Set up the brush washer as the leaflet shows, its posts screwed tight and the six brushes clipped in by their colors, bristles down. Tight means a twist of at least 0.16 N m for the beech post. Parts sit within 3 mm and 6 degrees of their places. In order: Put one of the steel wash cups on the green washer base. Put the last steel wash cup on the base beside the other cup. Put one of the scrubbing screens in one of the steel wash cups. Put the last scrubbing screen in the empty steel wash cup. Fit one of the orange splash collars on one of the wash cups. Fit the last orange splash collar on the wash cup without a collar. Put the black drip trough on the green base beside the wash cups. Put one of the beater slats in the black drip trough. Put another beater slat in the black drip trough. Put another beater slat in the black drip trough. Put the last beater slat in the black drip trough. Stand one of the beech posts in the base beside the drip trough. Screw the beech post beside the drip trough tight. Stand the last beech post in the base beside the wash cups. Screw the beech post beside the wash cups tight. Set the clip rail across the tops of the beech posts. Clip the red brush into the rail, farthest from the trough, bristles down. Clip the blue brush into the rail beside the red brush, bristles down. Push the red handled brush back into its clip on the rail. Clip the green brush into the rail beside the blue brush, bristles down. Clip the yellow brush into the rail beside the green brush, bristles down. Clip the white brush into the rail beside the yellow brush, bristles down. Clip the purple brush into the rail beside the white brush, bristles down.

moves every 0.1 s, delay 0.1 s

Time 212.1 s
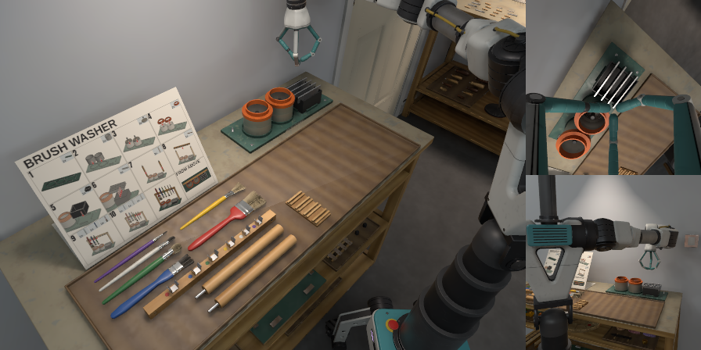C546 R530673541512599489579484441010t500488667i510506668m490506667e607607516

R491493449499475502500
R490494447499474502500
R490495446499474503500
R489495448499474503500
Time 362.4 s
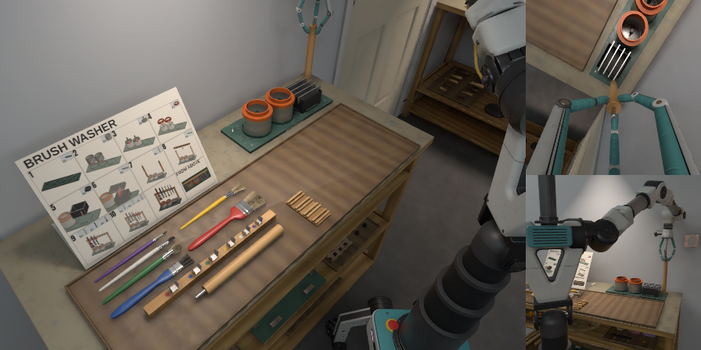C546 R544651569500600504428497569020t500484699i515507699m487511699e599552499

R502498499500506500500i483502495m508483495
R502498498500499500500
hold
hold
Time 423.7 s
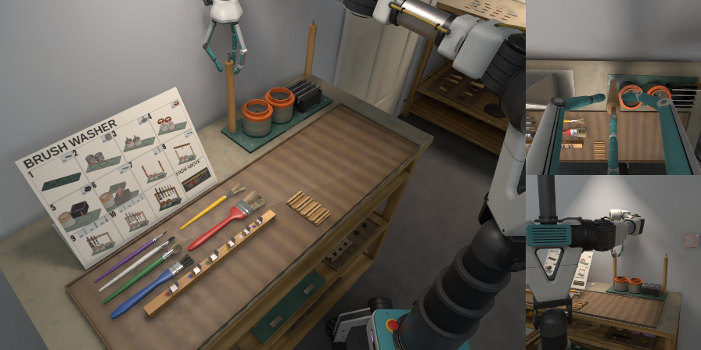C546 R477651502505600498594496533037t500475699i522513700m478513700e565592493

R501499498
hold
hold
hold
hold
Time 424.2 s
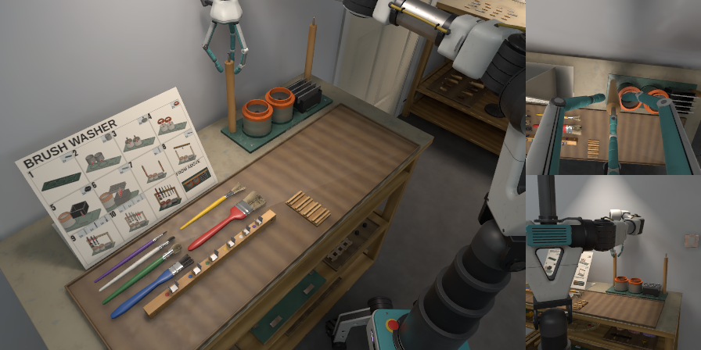C546 R477651502505600498592496538037t500475699i522513700m478513700e564592493

Rt500504501i495497500m505497500
hold
Rt500505500i495497500m505497500
Rt500506500i495497500m505497500
Rt500506500i495497500m505497500
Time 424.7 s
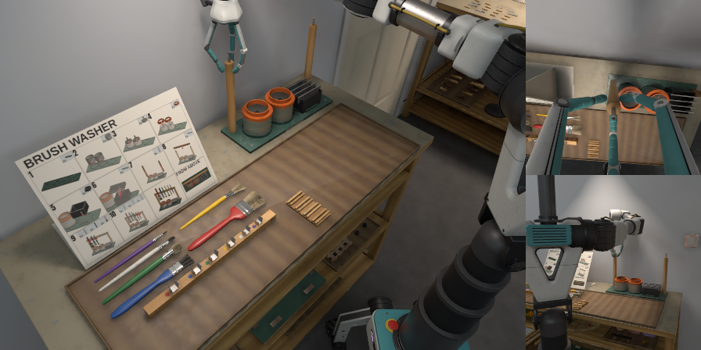C546 R477651502505600498592496538026t500480700i517510700m483510700e564592493

Rt500505500i499499500m501499500
Rt500504498i495497498m505497498
Rt500507497i490494496m511494496
Rt500511496i484491494m516491494
Rt500511496
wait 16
R502498499500509501500
R502498499500525501500
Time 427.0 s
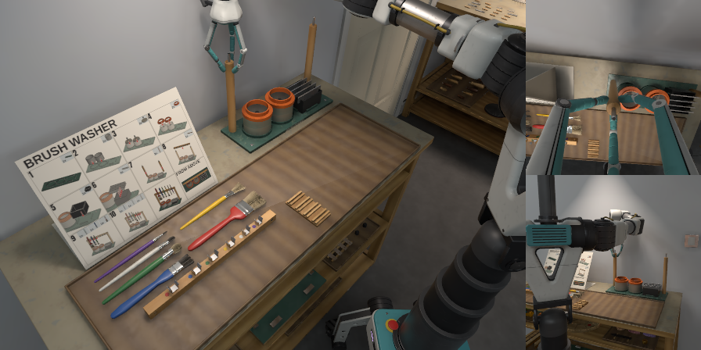C546 R477651502505600498592496538020t500484699i515508700m486509700e564593493

R502498499500540501500
R502498499500549500500
R502498498500553500500
R502498498500554500500
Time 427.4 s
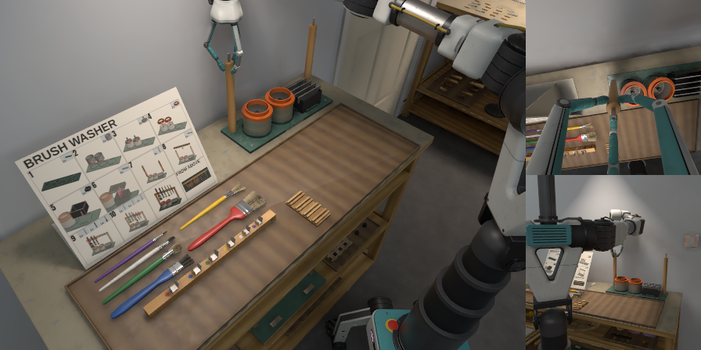C546 R476651501503600497600497505020t500484699i515508700m485509700e565593493

R502498498500554500500
R502498499500554500500
R502498499500554500500
R502498498500554500500
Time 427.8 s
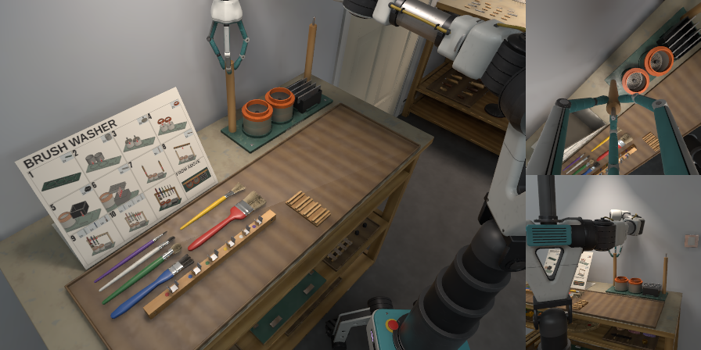C546 R475651502501600495585497448020t500484699i515508700m486509700e565593493

R502498498501554501500
R502498498501554501500
R502498498500554500500
R502498498500555500500
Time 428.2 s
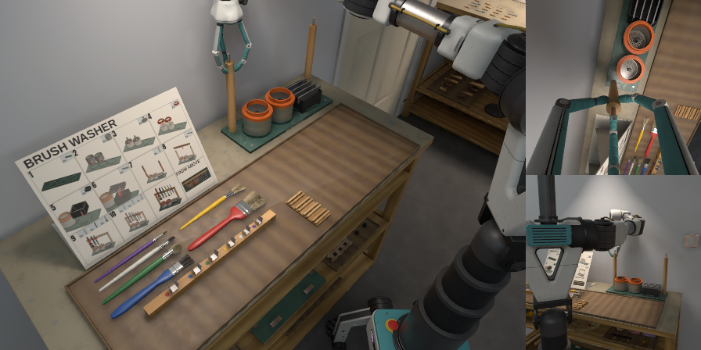C546 R474651502498600496542497409020t500484699i515508700m486509700e565593494

R502498498500555500500
R502498498500554500500
R502498498500554500500
R502498498500554500500
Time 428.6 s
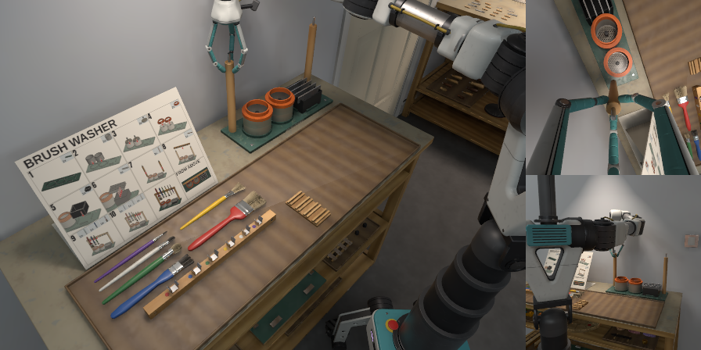C546 R474651504496600498483497402020t500484699i515508700m485509700e565594493

R502498498500554500500
R502498499500554501500
R502498499500554501500
R501498498500545500500
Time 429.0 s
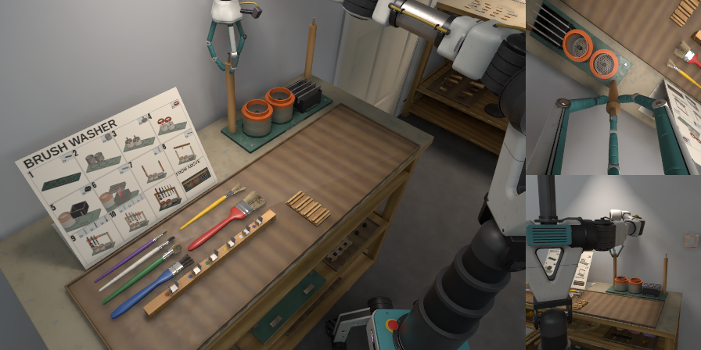C546 R475651505495600500431497428020t500484699i515508700m485509700e565594493

R501498498500530500500
hold
hold
hold
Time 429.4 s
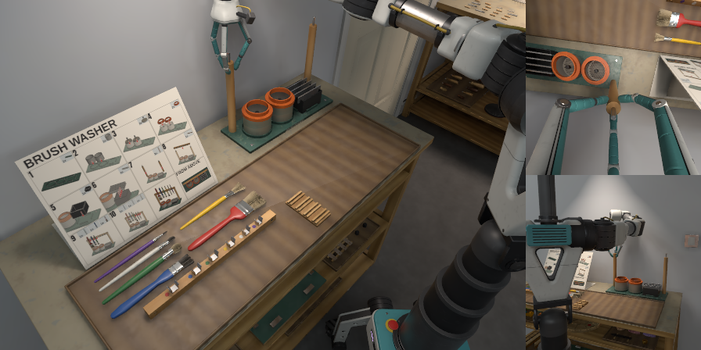C546 R475651505496600502408497461020t500484699i515508700m486509700e565594493

hold
Rt500508498i489494496m511493496
Rt500503499i496498499m504498499
Rt500499500i501500500m499500500
Rt500499500i501501500m499501500
Rt500498500i501501500m498501500
Rt500498500i502501500m498501500
Rt500495500i505503500m495503500
Rt500494500i505504500m495503500
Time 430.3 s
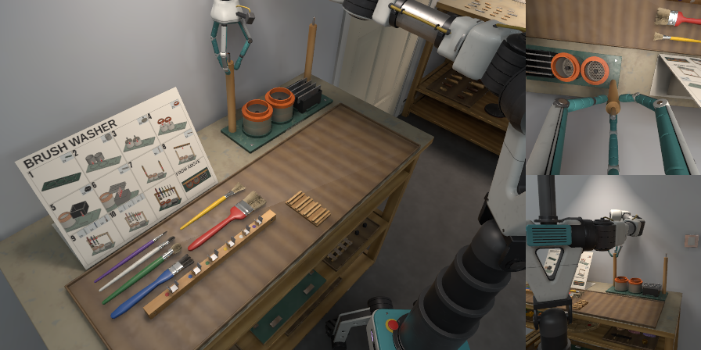C546 R475651505495600502408497462027t500480699i518509700m483510700e565594493

R502499499t500496500
hold
hold
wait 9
R502498498500493500500
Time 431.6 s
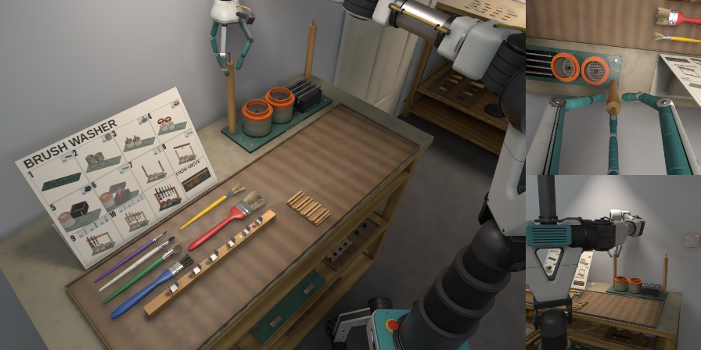C546 R475651505496600502408497462038t500475699i522513700m478513700e565594493

R502498498500481500500
R502498498500469500500
R501498498500462500500
R501498498500459500500
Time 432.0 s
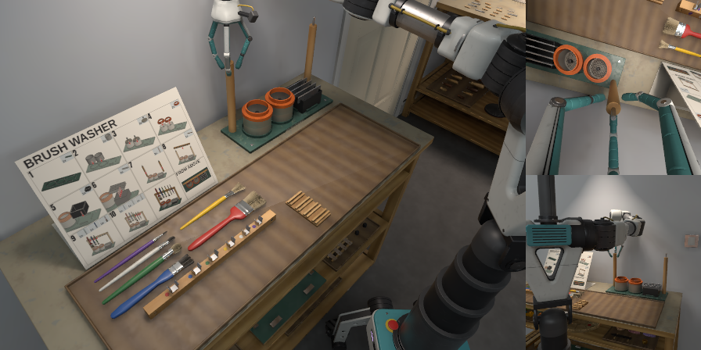C546 R475651505495600501418497443038t500475699i522513700m478513700e565594494

R501499498500458500500
R501499498500458500500
R502499499500458500500
R502498499500458500500
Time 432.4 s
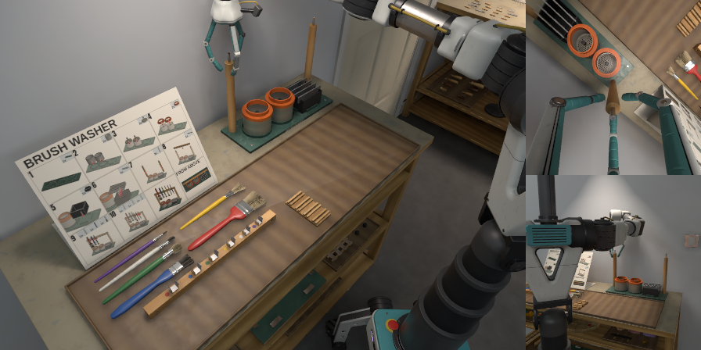C546 R474651504495600499451497413038t500475699i522513700m478513700e564594493

R502498499501458500500
R501498498501458500500
R501498498500458500500
R501498498500458500500
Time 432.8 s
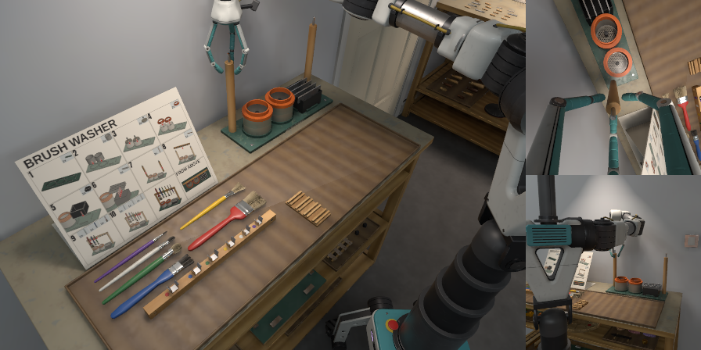C546 R474651503496600497496497400038t500475699i522513700m478513700e564594493

R502498499500458500500
R502498499500458500500
R502498499500458500500
R501499498500458500500
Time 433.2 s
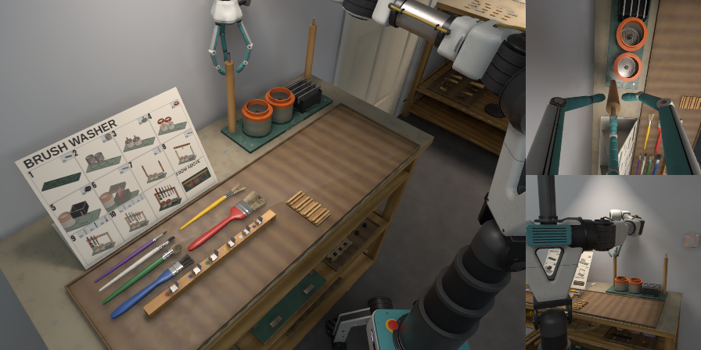C546 R474651502498600496541497409038t500475699i522513700m478513700e564594493

R501499498500458500500
R502498498500458500500
R502498499500458500500
R502498499500458500500
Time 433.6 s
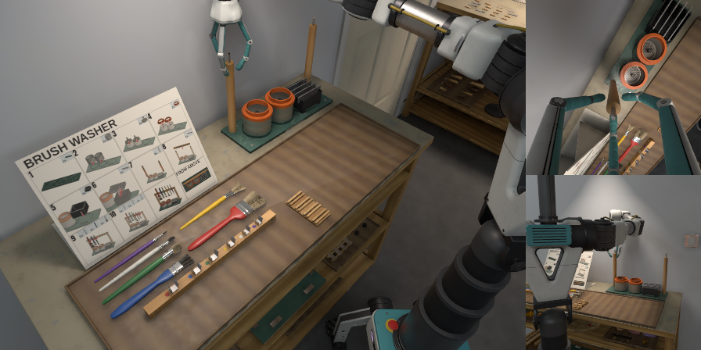C546 R475651501501600495578496437038t500475699i522513700m478513700e564594493

R502498499500458500500
R501498498500458500500
R501498498500458501500
R501499498500458501500
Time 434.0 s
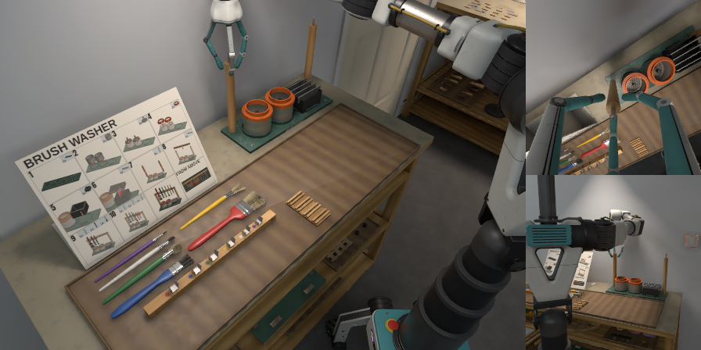C546 R476651501503600496598496479038t500475699i522513700m478513700e564594493

R502499499500458500500
R502499499500458500500
R502498499500465500500
R502498498500478500500
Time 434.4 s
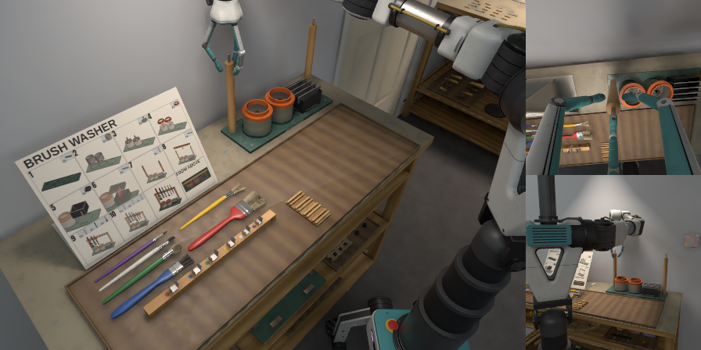C546 R477651501504600498597496525038t500475699i522513700m478513700e564594493

hold
hold
hold
hold
hold
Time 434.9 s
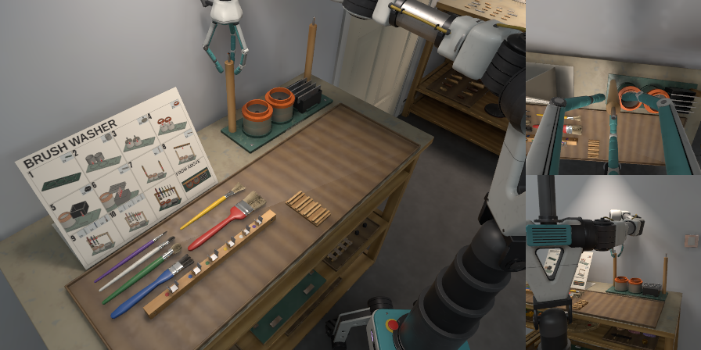C546 R477651501505600498593496538038t500475699i522513700m478513700e564594493

hold
Rt500504500i495497499m505497499
hold
Rt500504501i495497500m505497500
Rt500504500i496498500m504497500
Rt500505500i496498500m504498500
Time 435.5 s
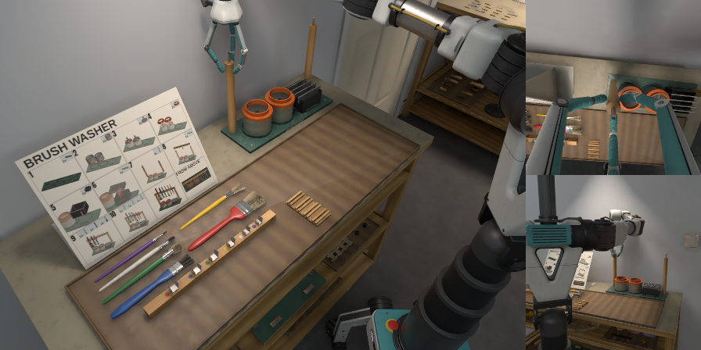C546 R477651501505600498593496538027t500479700i517510699m483510700e564594493

Rt500506500i496497500m505497500
Rt500501499i498499499m502499499
Rt500505498i493496497m507496497
Rt500509496i488493495m512493495
Rt500511497i486492495m514492495
Rt500511497
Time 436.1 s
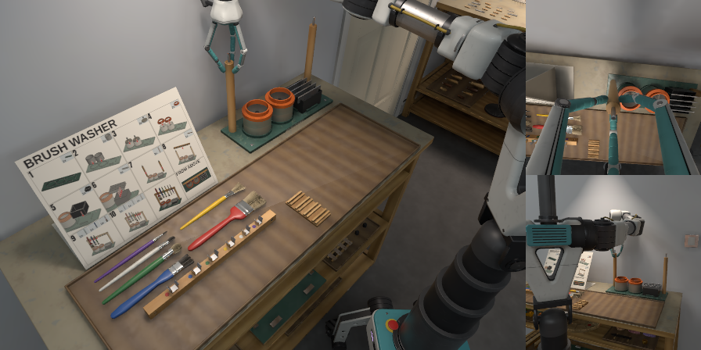C546 R477651501505600498593496538021t500483699i515509699m486509699e564594493

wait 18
R502498499500509500500
R502498499500525500500
R501498499500540500500
R501498499501549501500
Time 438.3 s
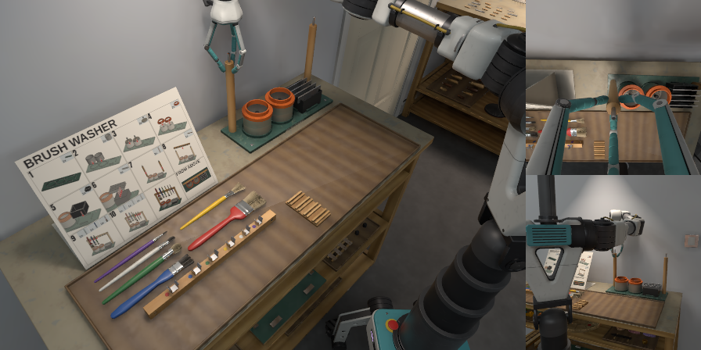C546 R477651501505600497597496525021t500483699i515509699m486509699e564594493

R501498499501553501500
R502498499501554501500
R502498499500554500500
R502498499500554500500
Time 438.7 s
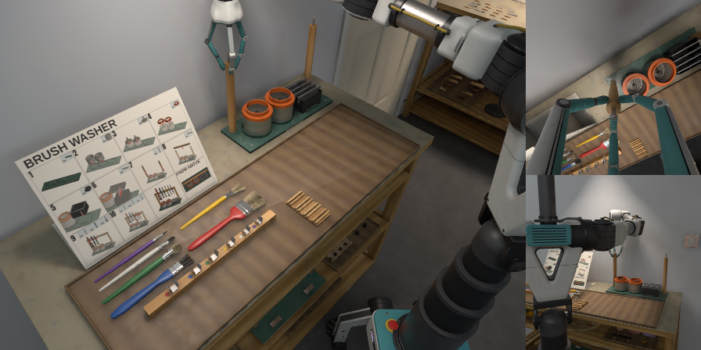C546 R476651501502600496595497468021t500484699i515509699m486509699e565594493

R502498499500554500500
R502498498500554500500
R502498498500554500500
R502498498500554500500
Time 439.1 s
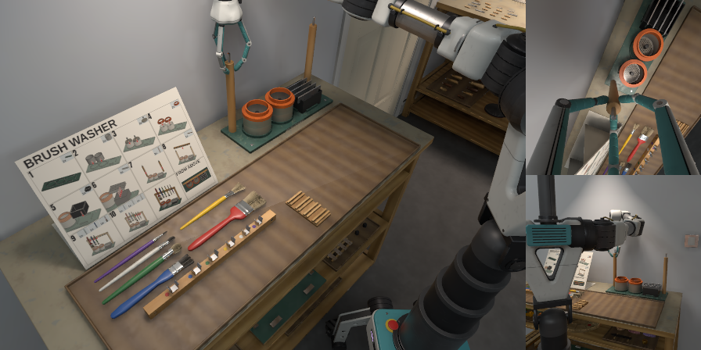C546 R475651502499600495560497420021t500483699i515509699m486509699e564594493

R502498498500554500500
R502498499500554501500
R502498499500554501500
R502498499500554500500
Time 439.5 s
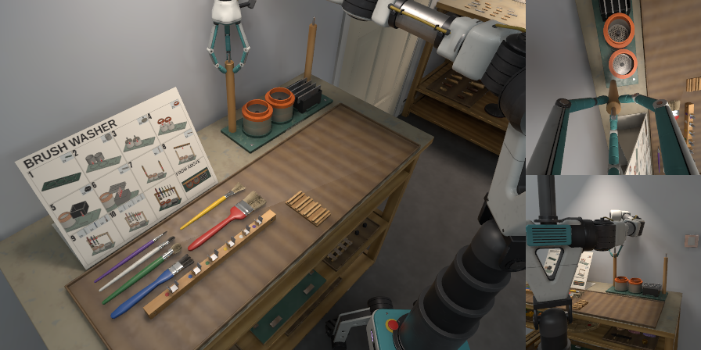C546 R474651503497600497505497400021t500483699i515509699m486509699e564595493

R502498498500555500500
R502498498500555500500
R502498498500554500500
R502498499500554500500
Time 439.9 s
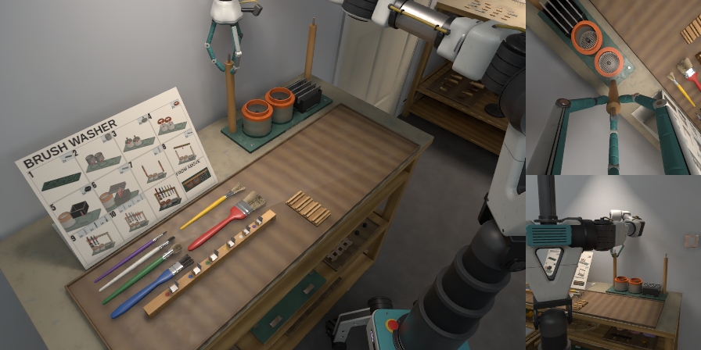C546 R474651504495600499448497415020t500484699i515509699m486509699e564595493

R502498498500554500500
R502498498500545500500
R502498498500529500500
R502498498500514500500
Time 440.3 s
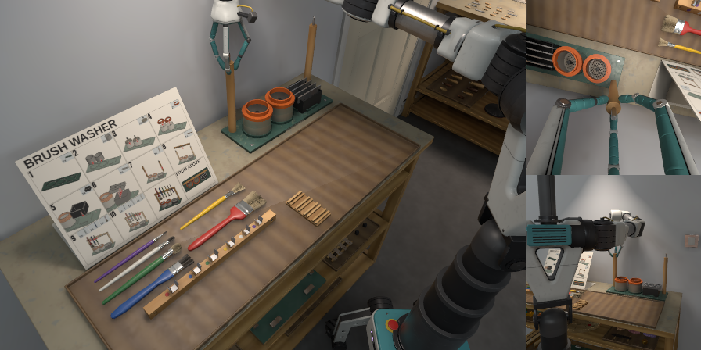C546 R475651505495600502411497455020t500484699i515509699m486509699e564595493

R502498498
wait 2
Rt500507497i490494496m510493496
Rt500502499i496498499m503498499
Rt500499500i501500500m499500500
Rt500499500i501501500m499501500
Rt500498500i502501500m499501500
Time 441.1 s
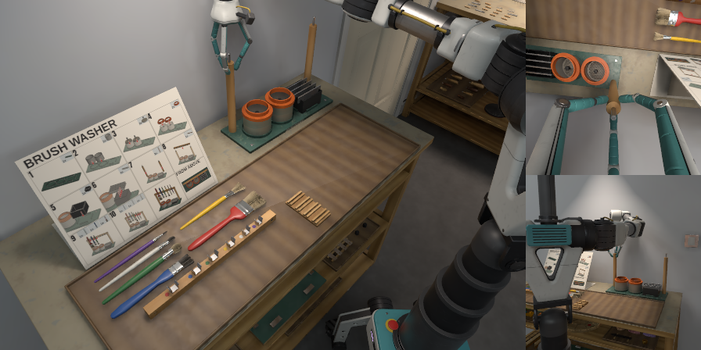C546 R475651505496600502408497462023t500482699i516509699m485510699e564595493

Rt500498500i502501500m498501500
Rt500495500i505503500m495503500
Rt500495500m495503500
Rt500496500m496502500
hold
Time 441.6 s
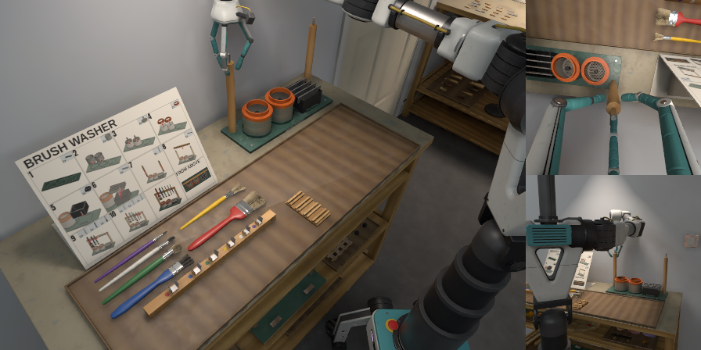C546 R475651505496600502408497462035t500476699i521512699m479513700e564595493

Rt500499501
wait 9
R502499499500493500500
R502499499500481500500
R501499499500469500500
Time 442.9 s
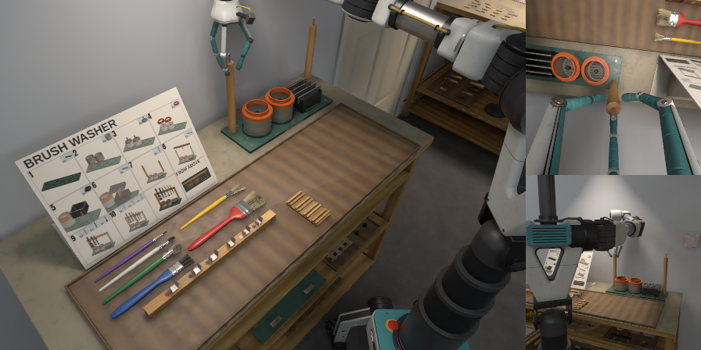C546 R475651505496600502409497459037t500475700i522513699m478513700e564595493

R501498498500462500500
R501498498500459500500
R502498498500458500500
R502498498500458500500
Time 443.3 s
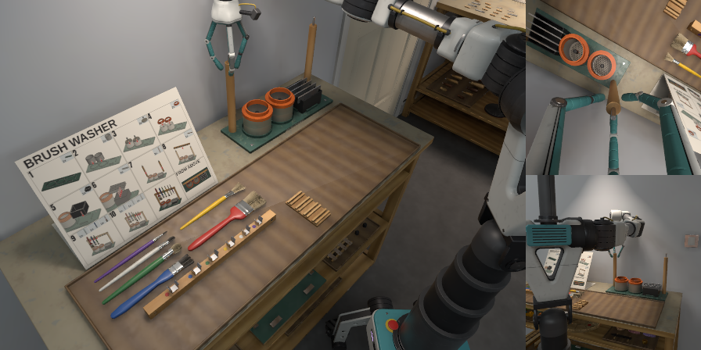C546 R474651505496600500433497426037t500475700i522513699m478513700e564595493

R502498498500458500500
R501498498500458500500
R501498498500458500500
R501498498500458500500
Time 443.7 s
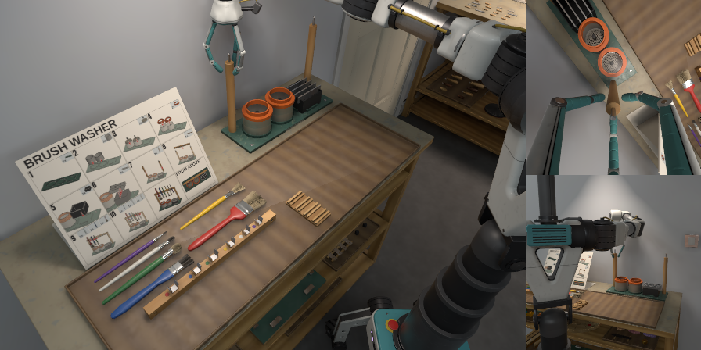C546 R474651504496600498473497404037t500475700i522513699m478513700e564595493

R502498499500458500500
R502498499500458500500
R502498499500458501500
R501499498500458501500
